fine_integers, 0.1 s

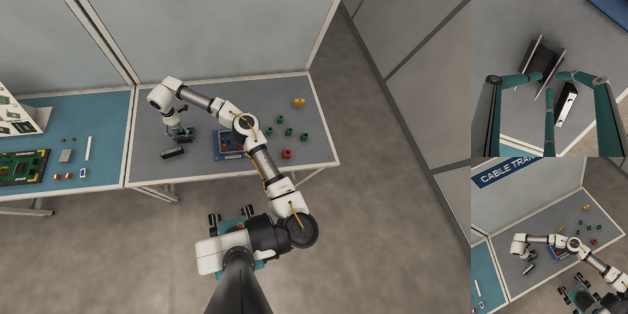R 623 167 81, 0 0 -100, -99 13 0, 29, tips 0 -22 199, 18 10 199, -18 11 199. Base. Camera 96 -15 945, 35 -8 -93, -23 -97 0
62308,16663,8103,-20724,23591,3,2947,0,-2175,19908,1769,1032,19906,-1828,1067,19926,0,0,0

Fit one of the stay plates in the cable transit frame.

62357,16653,6696,-20788,23529,5,1964,0,-1473,19762,1014,564,19663,-1009,607,19682,0,2,0
